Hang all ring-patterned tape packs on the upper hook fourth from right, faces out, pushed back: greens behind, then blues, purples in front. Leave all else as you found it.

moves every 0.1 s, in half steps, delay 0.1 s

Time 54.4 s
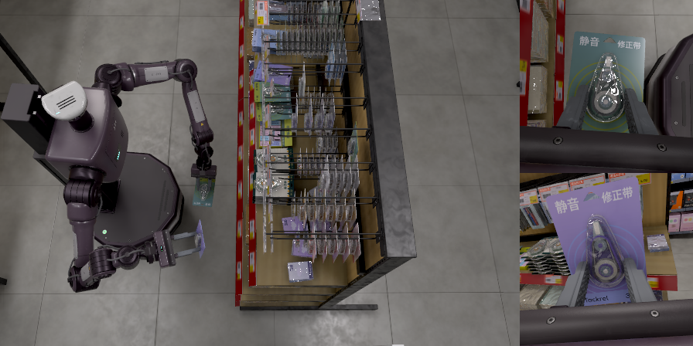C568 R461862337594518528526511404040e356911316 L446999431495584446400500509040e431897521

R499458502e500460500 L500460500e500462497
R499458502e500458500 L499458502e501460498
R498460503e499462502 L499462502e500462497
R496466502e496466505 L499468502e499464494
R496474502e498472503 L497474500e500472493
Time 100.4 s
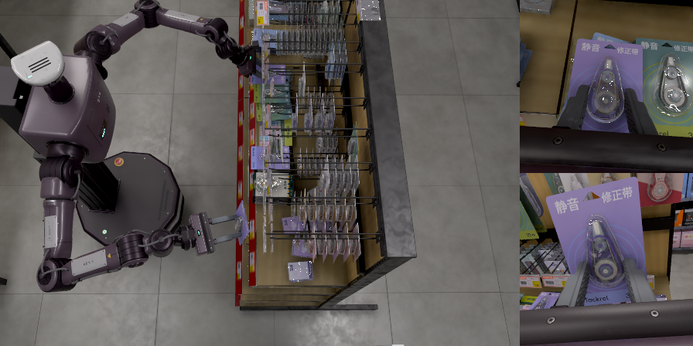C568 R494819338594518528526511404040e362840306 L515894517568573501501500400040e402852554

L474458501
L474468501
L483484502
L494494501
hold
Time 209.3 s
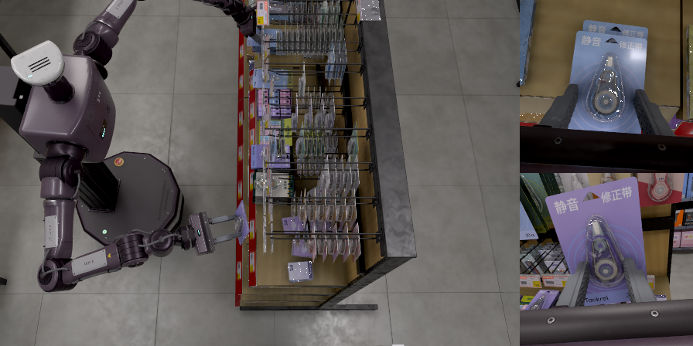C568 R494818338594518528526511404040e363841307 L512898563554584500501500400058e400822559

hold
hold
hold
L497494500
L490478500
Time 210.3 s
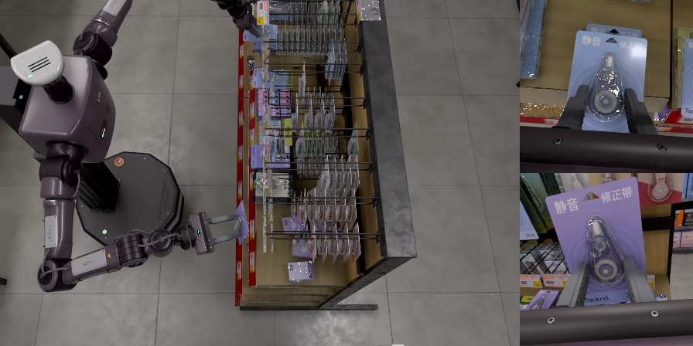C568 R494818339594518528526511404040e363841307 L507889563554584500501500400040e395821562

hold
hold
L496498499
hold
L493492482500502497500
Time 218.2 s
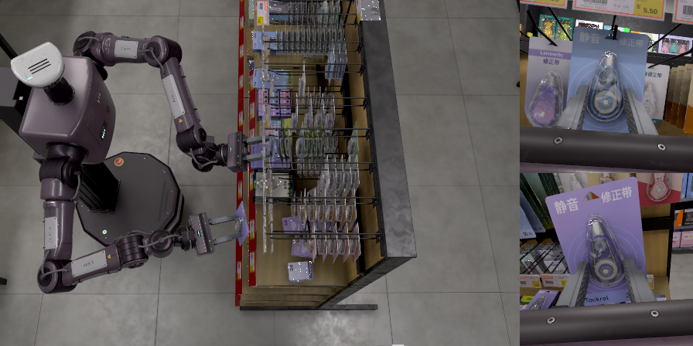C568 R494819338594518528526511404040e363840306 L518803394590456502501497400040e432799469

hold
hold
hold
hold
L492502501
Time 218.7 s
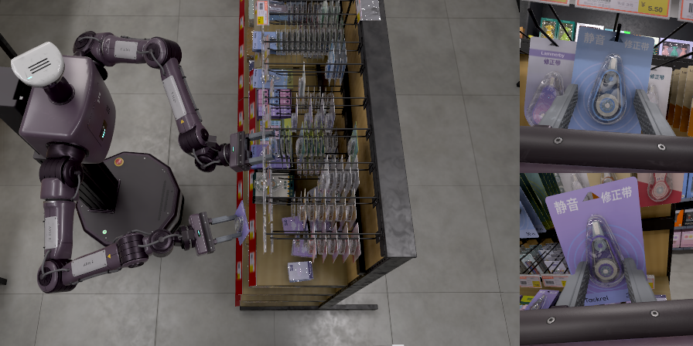C568 R494819338594518528526511404040e363840306 L518803394590456502501497400064e432799469

L469512502
L442526507
L435540527503504510500
L444550548503508520500
L462550564503510527500
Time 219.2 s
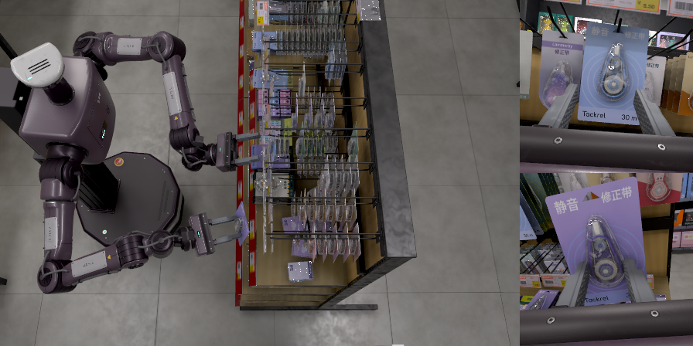C568 R494819338594518528526511404040e363840306 L505812399593463498498499400064e436802481

L478548571506514532500
L484548572508516533500
L482548571506514532500
L482546571506514532500e488516596
L481546573508514533500e477510595
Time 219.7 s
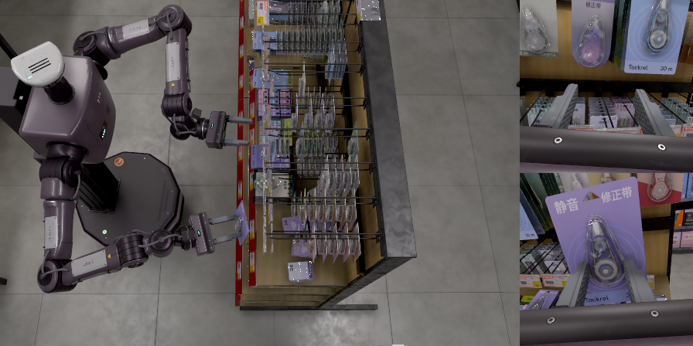C568 R494819338594518528526511404040e363840306 L501826418598493483484502401064e436806510

L482546578507514535500e468506596
L482550584507512535500e457504598
L483552590507510535500e448508596
L484556592507508535500e442512591
L484554595506506532500e437516585
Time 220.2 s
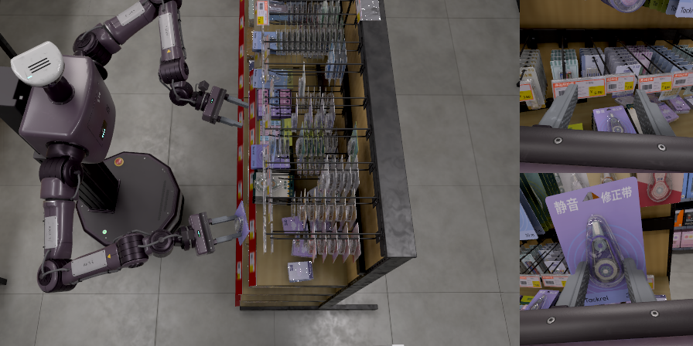C568 R494819338594518528526511404040e362840306 L496840441593527473472501404064e424809537

L484550595505504531500
L488552596506500529500
L494556595505496526500
L498556593505494524500
L501552596506492522500e452518534
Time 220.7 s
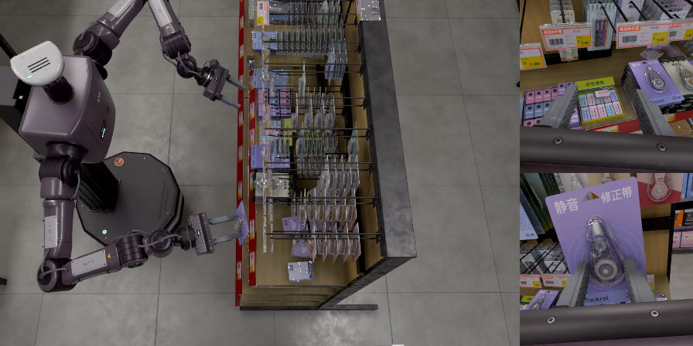C568 R494819338594518528526511404040e362840306 L494855467583551476473499404064e407816554

L504550598506490519500e457514528
L509546599504490518500e463514523
L506544599504490518500
L505540601504490518500
L503538604504490518500
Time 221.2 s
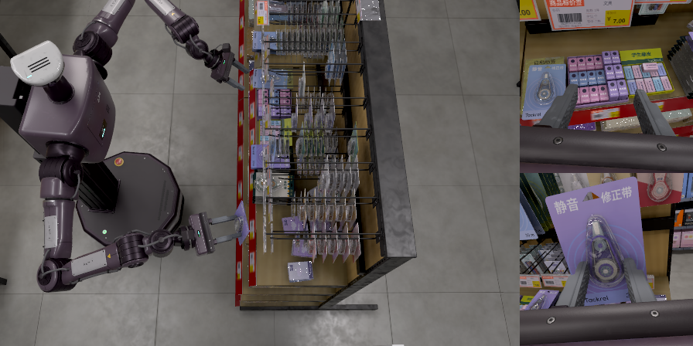C568 R494819338594518528526511404040e362840306 L496869497573567486482499402064e396820561

L503534604504492515500
L504532605503492512500
L503530607502492511500
L501524606502494511500
L501520606502494511500
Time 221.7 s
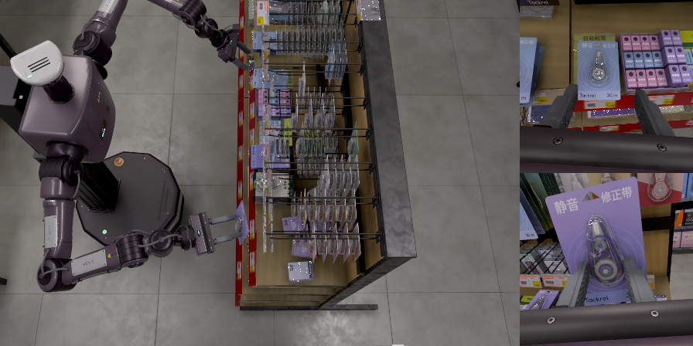C568 R494818338594518528526511404040e362840307 L498877523565575492488499401064e386824565

L500520604502492511500
L498520603502494511500
L503518604500494510500
L509518602501494508500
Re503498500 L524526592501494508500e538488489
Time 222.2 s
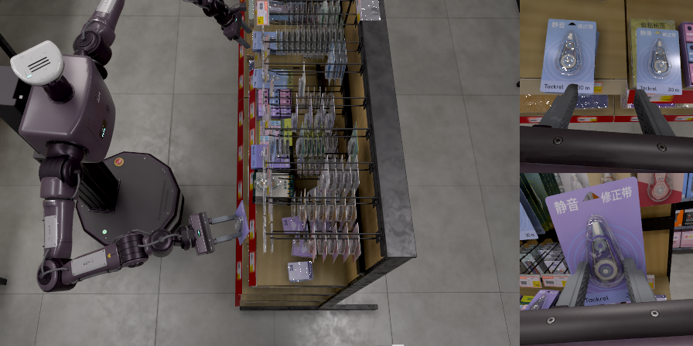C568 R494818338594518528526511404040e362840306 L499883552558581496494499400064e385825565

L540532577501494508500
L550526547
L544524515
L526510499
hold
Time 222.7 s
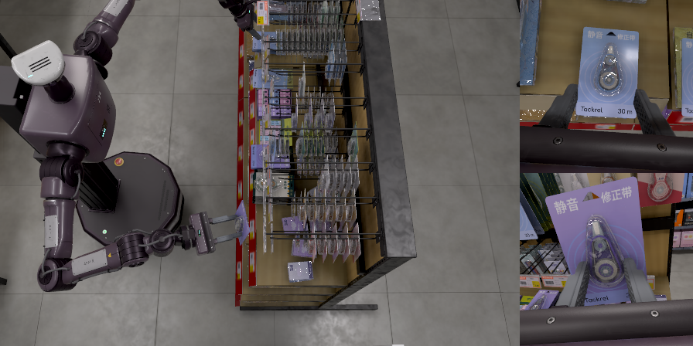C568 R494819338594518528526511404040e362840306 L510890563555584497497499400064e397823561

hold
hold
hold
hold
L500500497
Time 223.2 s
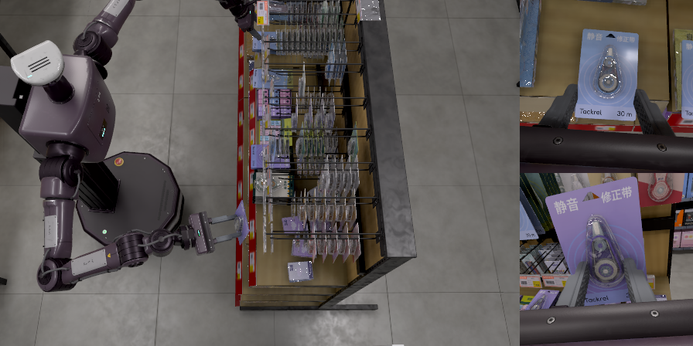C568 R494819339594518528526511404040e362840306 L510890563555584498497499400064e397823561

hold
L500498497
hold
hold
hold
L508516499502498501500
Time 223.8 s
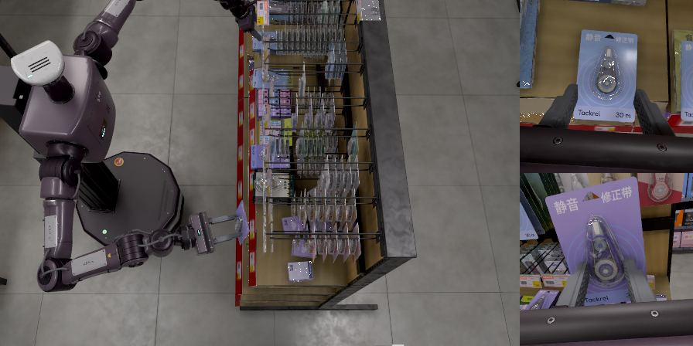C568 R494818338594518528526511404040e362840306 L511890563555584498497499400064e398823561

L521534498502494501500
L525540496500494500500
L522534497500494500500
L514526498
L510520500
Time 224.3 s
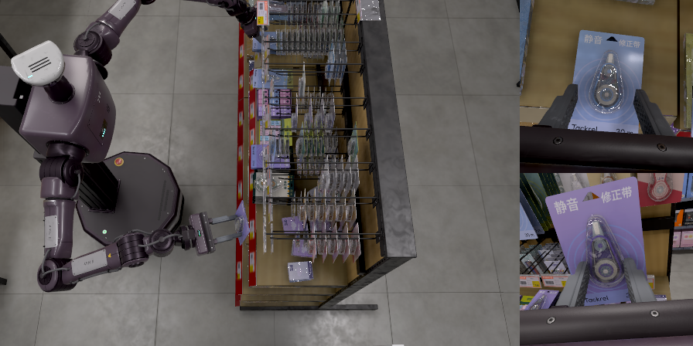C568 R494818338594518528526511404040e362840306 L517899562554584501501500400064e405825557

L506510499
hold
hold
L497498500500500500469
hold
hold
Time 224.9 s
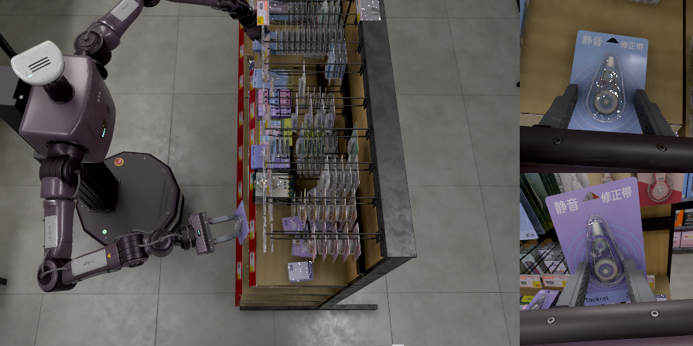C568 R494818338594518528526511404040e362840306 L518901562554584501501500400064e407826556

hold
hold
hold
L496496499
L484488498
L473478500
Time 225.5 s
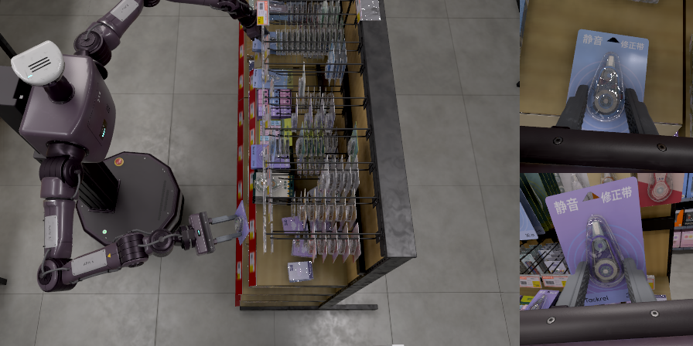C568 R494819338594518528526511404040e362840306 L517901562554584501501500400041e405825557

L464480501
L464490501
L478496499
hold
L498498499
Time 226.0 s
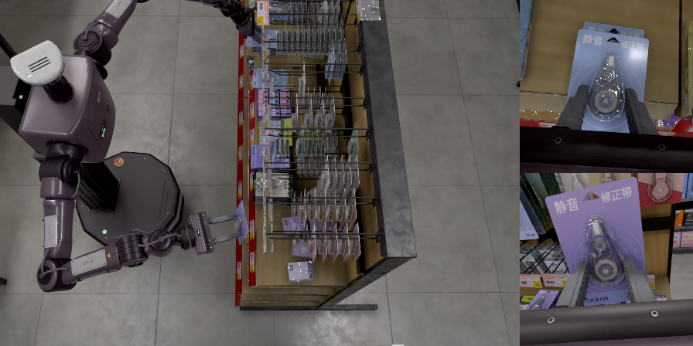C568 R494818339594518528526511404040e362840306 L510898562554584501502500400041e399825560

hold
hold
hold
hold
L497496500
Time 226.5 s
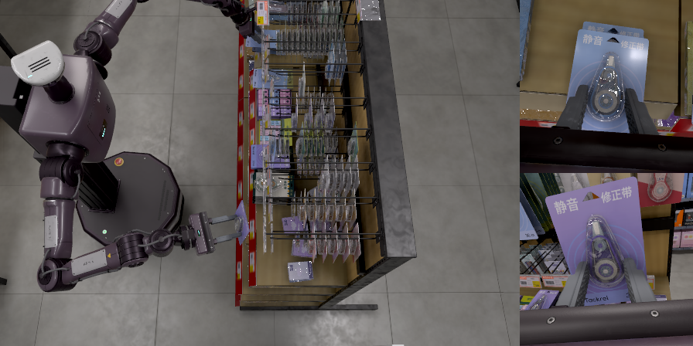C568 R494818339594518528526511404040e362840306 L510898562554584501501500400041e399825560

hold
hold
hold
L486478475500504497500
L475456449499506494500
L468444432499508494500
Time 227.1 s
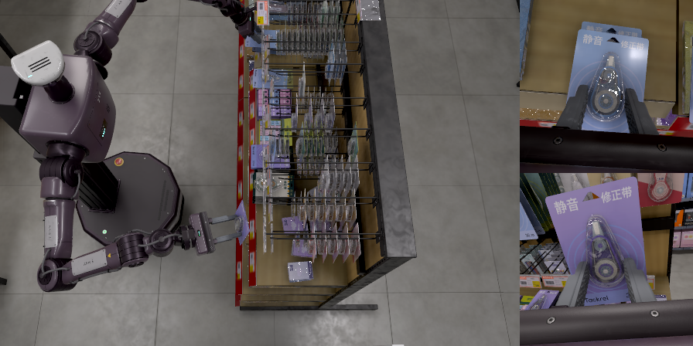C568 R494818339594518528526511404040e362840306 L508893557556583499499500400041e394825562

L466444418500508493500
L466452408500508493500e475494507
L467458403499508494500e485492504
L466466402499506494500e492494501
L463476403499506494500
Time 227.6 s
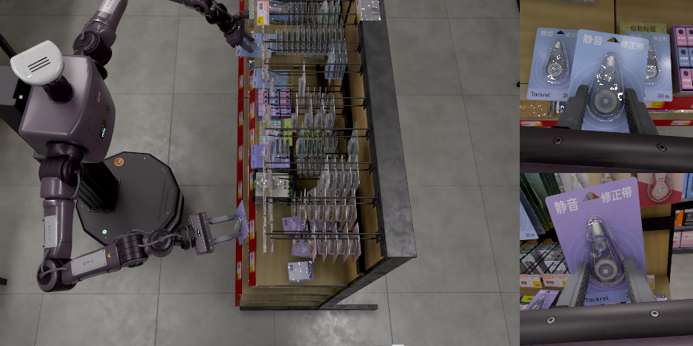C568 R494819338594518528526511404040e363840306 L500881535561579495493500400041e387824565

L464480401499506494500
L465482399499504494500
L466484398498504493500
L466482398498506493500
L471476399497508490500
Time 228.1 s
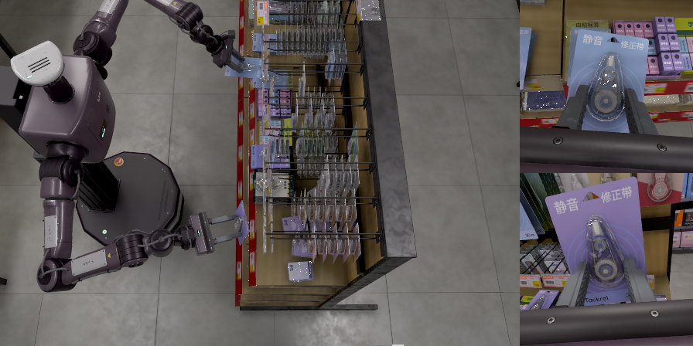C568 R494819338594518528526511404040e363840306 L489876504565575491488500401041e391822563

L478470399497510488500e540480483
L484462404496512485500e539476481
L490452406494514481500
L496444405493514480500
L500438403492514477500
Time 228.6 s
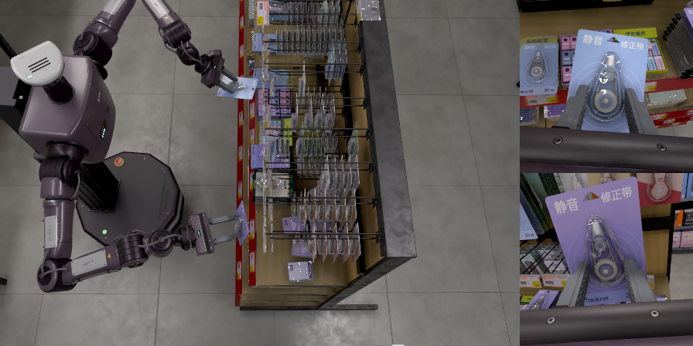C568 R494819338594518528526511404040e362840306 L486866479574565482478498403041e402817558

L503438402493516475500
L503440405493514475500e545478466
L504438408492510474500e549470457
L505438406493506472500
L509436407493500472500
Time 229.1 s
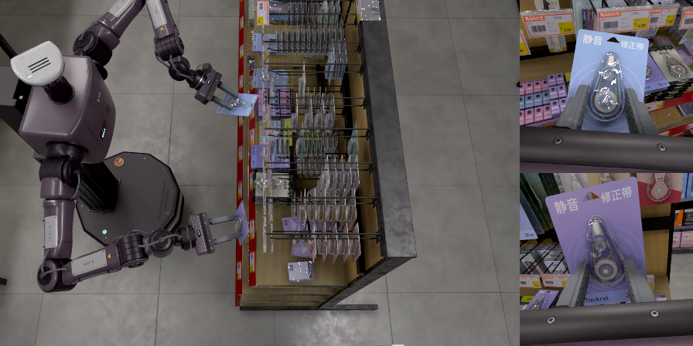C568 R494819338594518528526511404040e362840306 L487850452584545469466499406041e416810547

L514438411491496471500
L516438412491492468500e564472403
L514438411491488468500e565480386
L514438414491484468500e566518377
L514440418491482468500e563562378
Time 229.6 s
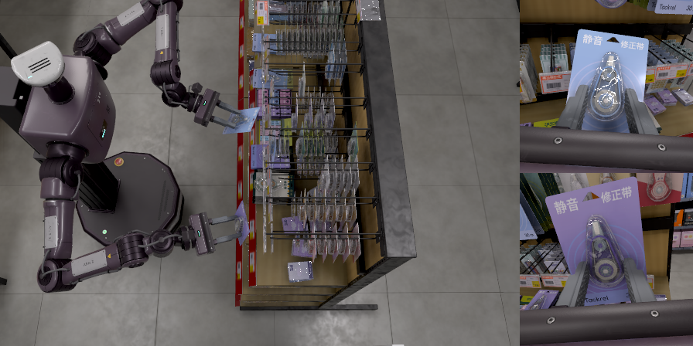C568 R494819338594518528526511404040e362840306 L492832426595517473473500404041e434807518

L512444427491480468500e546580387
L514448434491480471500e526552405
L513448435491480471500e511504411
L510446436490480470500e498468406
L515438439493484475500
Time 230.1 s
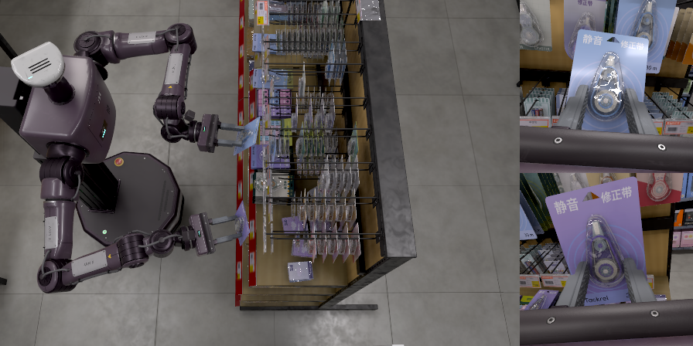C568 R494819338594518528526511404040e362840306 L497816404599486494493496400041e441817490

L524432448496490482500
L528436466497494490500
L525448483
L514470495
L503488502
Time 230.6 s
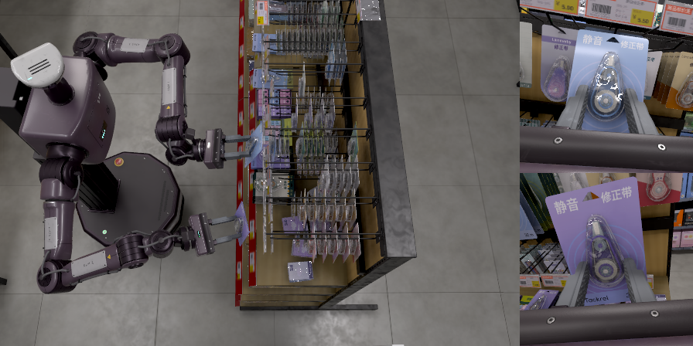C568 R494819338594518528526511404040e362840306 L503803394597478500498494400041e437806478

hold
hold
hold
hold
L498500506
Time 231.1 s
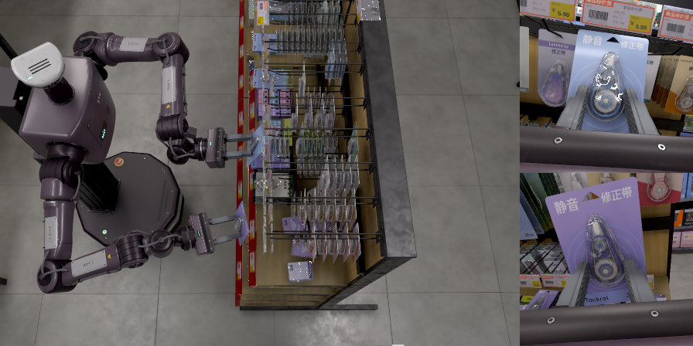C568 R494819338594518528526511404040e362840306 L503802394597478499498494400041e437806478

L500500507
L498500506
hold
hold
hold
L500490503
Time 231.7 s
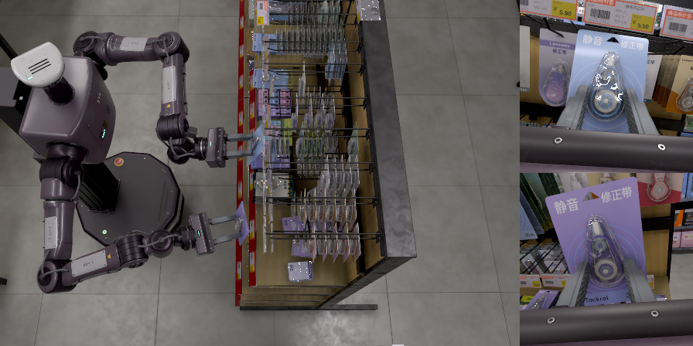C568 R494819338594518528526511404040e362840306 L503803394597478499498494400041e437806478

L502484501
L503480500
L503482500501502498500
L504492501
L508502503500500500500
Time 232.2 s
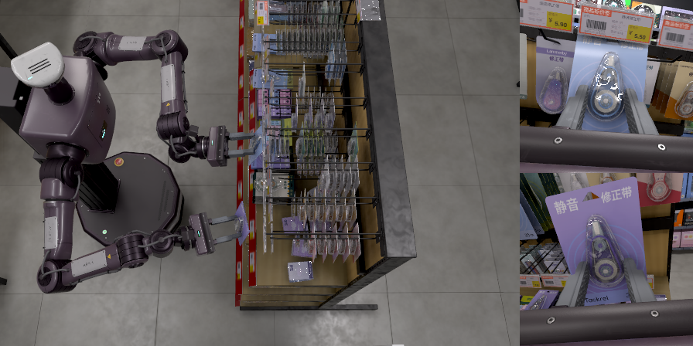C568 R494819338594518528526511404040e362840306 L505799394597477499497495400041e436803478

L512504504
L513504502
L513504502
L512506504
L506502505
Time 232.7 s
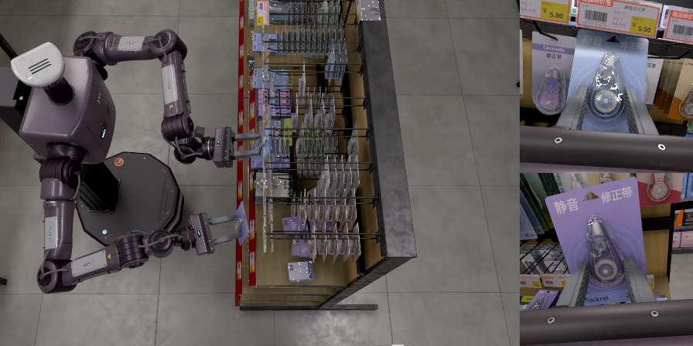C568 R494819338594518528526511404040e362840306 L510801394597477499498495400041e435801477

hold
hold
hold
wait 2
L502502504499498494500
L508502506500498490500
